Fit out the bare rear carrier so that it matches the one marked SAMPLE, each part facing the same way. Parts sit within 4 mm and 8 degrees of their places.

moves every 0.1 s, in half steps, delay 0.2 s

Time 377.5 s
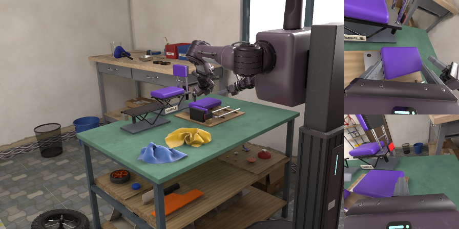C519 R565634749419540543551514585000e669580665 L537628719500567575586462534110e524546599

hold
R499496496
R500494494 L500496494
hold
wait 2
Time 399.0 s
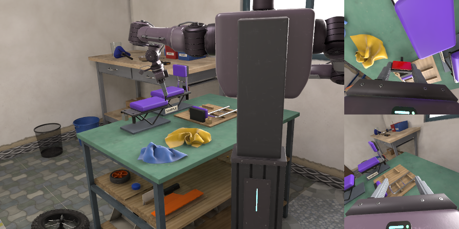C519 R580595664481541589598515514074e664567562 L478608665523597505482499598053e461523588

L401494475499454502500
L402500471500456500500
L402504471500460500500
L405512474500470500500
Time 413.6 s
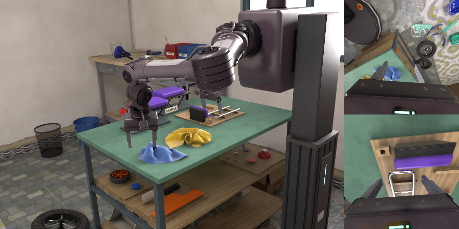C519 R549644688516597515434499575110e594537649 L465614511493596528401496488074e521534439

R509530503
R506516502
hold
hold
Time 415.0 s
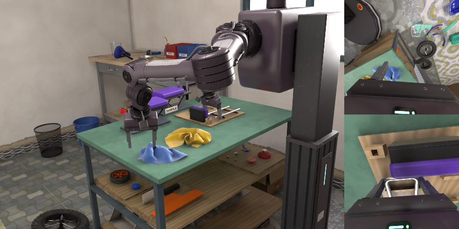C519 R550652689516597516434499575091e593542648 L465614511493596528401496488074e521534439

R504450499
R509444493
R519434482
R531432469
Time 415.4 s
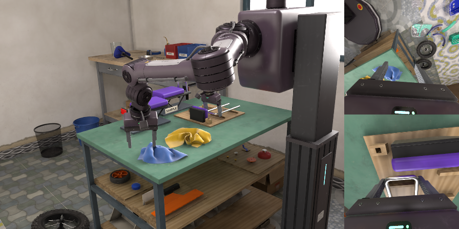C519 R550644689516597516434498575091e597535651 L465614511493596528401496488074e521534439

R540446459
R542464456
R534478464
R524488475
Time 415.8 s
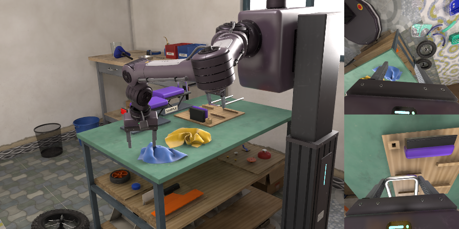C519 R557632681516597516434498575091e609526656 L465614511493596528401496488074e521534439

R513494488
hold
R503498499
hold
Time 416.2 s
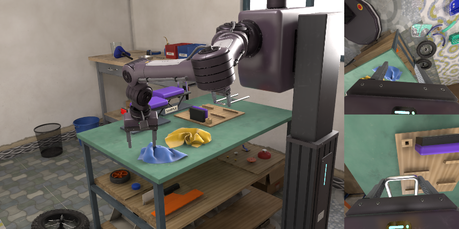C519 R561629677516597516434499575091e612524657 L465614511493596528401496488074e521534439

B500500501
B500501509
B500503523
B500504539
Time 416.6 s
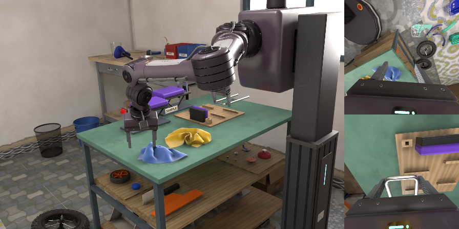C519 R559630676516597516433499575091e611524657 L465614509493596528401496487074e522534438

B499505553
B499507562
B499508566
B499507567
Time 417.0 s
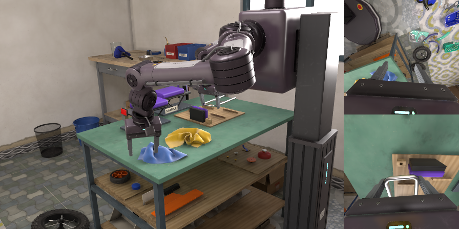C519 R540630669514597518424499565091e597524657 L468614492489596527403496475074e531534430

B499506563
B499506554
B499505542
B500503527
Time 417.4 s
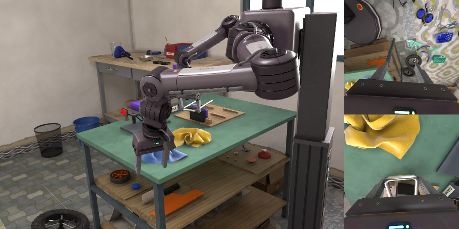C519 R510629650510597521412499548091e566524650 L478614461484596524411496455074e556534414

B500501513
B501501511
B502501522
B503503539
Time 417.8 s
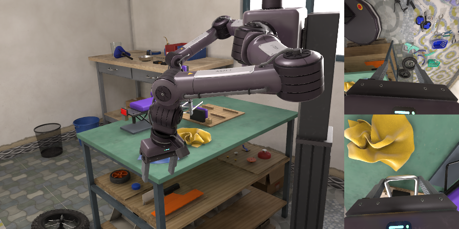C519 R503630645508597521409499542091e558524647 L482614454482596523414496449074e562534411

B504504553
B505505562
B505505566
B505505566
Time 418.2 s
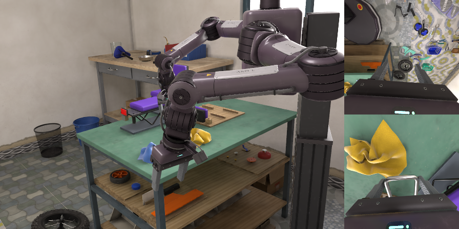C519 R484629629505597522404499528091e538524640 L492614437479596520422496437074e578534407

B504505561
B504504552
B503503539
B502502524
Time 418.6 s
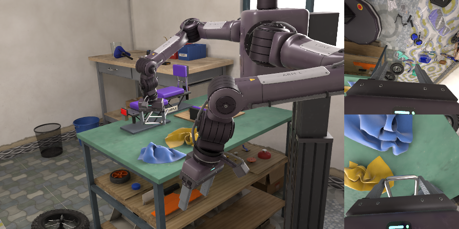C519 R466629607501597523401499512091e520524629 L507614420476596516434496425074e594534405

hold
hold
R495486492495502502500 B500500500
R483470481487506506500
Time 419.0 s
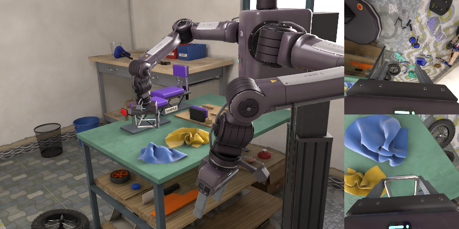C519 R461629599500597523400499506091e511524623 L512614415475596515439496421074e603534405

R473450482476510513500
R465434491466514517500
R464428512461518520500
R463428531458518521500
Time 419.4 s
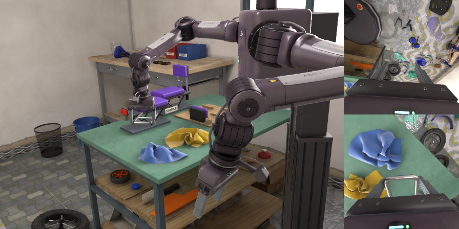C519 R455620596493600506401492514091e517521630 L512614414475596515439496421074e603534405

R467430543458518521500
R468430552458518521500
R474434559458518521500
R479436565459518519500
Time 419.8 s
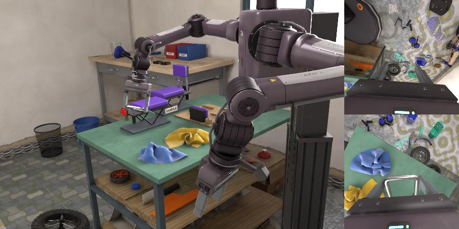C519 R447604604475594476407484531091e533521645 L513614415475596515439496421074e603534405

R479436569459518519500
R477434570458520521500
R478438573458520521500
R481442576458518521500
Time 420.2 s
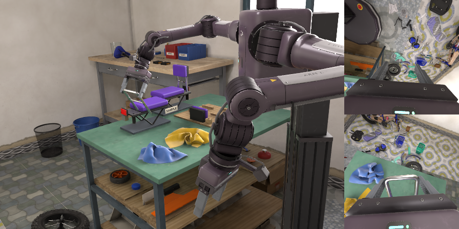C519 R442591619457577453415483550091e547524653 L513614415475596515439496421074e603534405

R479448582458518521500
R478452585458518521500
R477458587458520521500
R478466585461520520500
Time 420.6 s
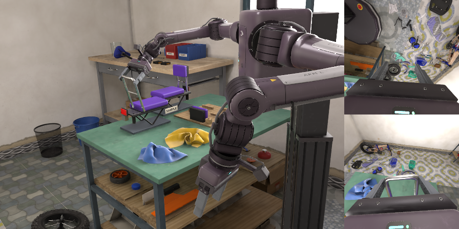C519 R437579637439551439425489566091e554528655 L513614415475596515439496421074e603534405

R479482582466516517500
R480500572471512515500
R487518546484508509500
R494526521494504504500
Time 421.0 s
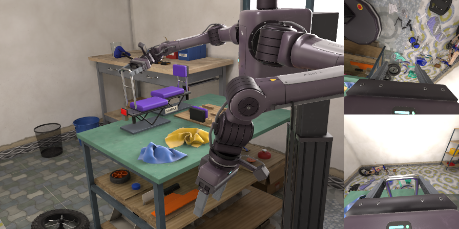C519 R432576655427525437435499576091e551536654 L513614415475596515439496421074e603534405

R498514506499502502500
hold
hold
hold
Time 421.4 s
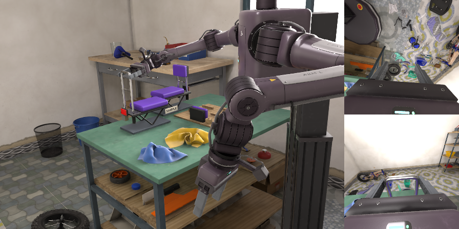C519 R431580659425523438436500577091e549539652 L512614415475596515439496421074e603534405

hold
hold
R501496496
hold
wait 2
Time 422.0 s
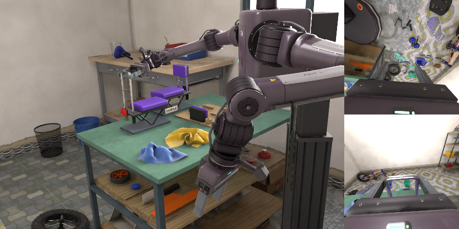C519 R431579658425523438436500577091e549539652 L512614415475596515439496421074e603534405

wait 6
R503504497
R503512497
R503514499
R503514499
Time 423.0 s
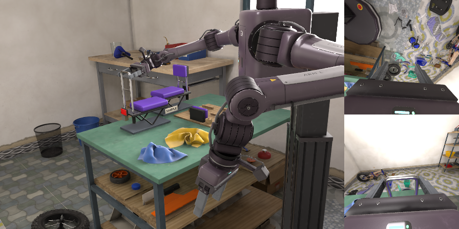C519 R431580658425523438436500577091e548540652 L513614415475596515439496421074e603534405

R503514499
R503512499
hold
hold
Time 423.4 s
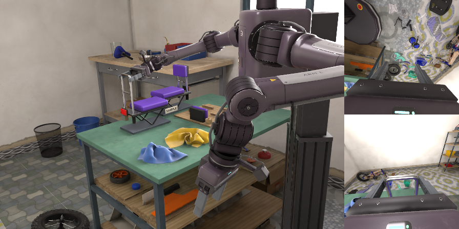C519 R431584658425523438436500577091e547541651 L512614415475596515439496421074e603534405

hold
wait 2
R503496497
hold
hold
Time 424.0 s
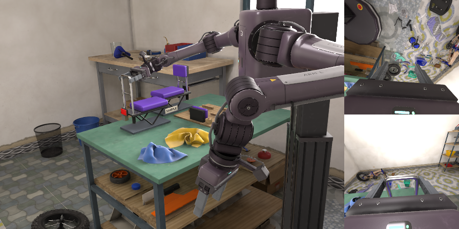C519 R431585658425523438436500577091e547542651 L512614415475596515439496421074e603534405

hold
R503512499
R503526499
R499536496501500498500
R498538495
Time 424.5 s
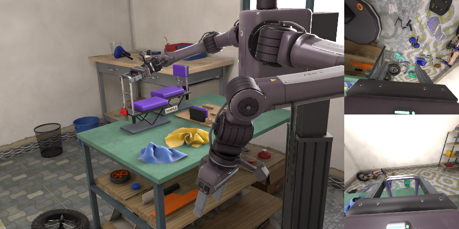C519 R431586658425523438436500577091e547542651 L513614415475596515439496421074e603534405

R499532496503502499500
R501520496
R503508497500500500500
hold
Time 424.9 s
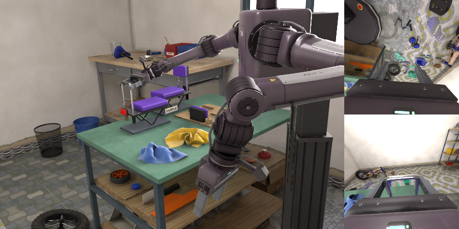C519 R430595658425525439437500577091e544547649 L512614415475596515439496421074e603534405

R503500499
hold
hold
R503502499500500500519
hold
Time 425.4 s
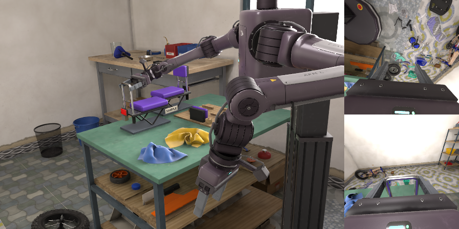C519 R430595657425524439437500577091e544547648 L513614415475596515439496421074e603534405

hold
hold
R502496501500500500500
hold
hold
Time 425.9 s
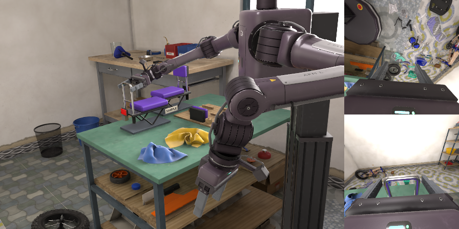C519 R430596657425525438436500577110e543547648 L512614415475596515439496421074e603534405

hold
hold
hold
hold
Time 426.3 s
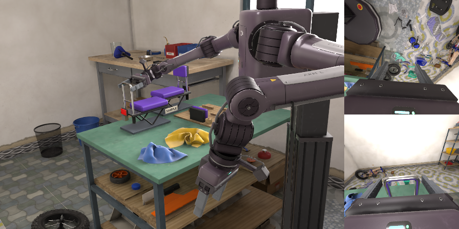C519 R430595658425525438437500577110e543547648 L513614415475596515439496421074e603534405

R504496499
R514490507
R529482521
R543474535501504498500
